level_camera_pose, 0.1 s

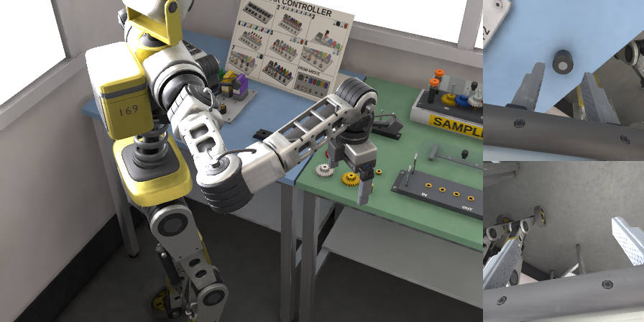R 184 881 918, 0 100 0, 38 0 -92, 110. L -139 1169 1483, 0 100 0, 2 0 -100, 45. Base. Camera 1232, -3 67 75, 100 4 0
R546720480500600500538500408110 L465792621500600500502500400045 B500500500

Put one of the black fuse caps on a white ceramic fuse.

L465800621500600500502500400045
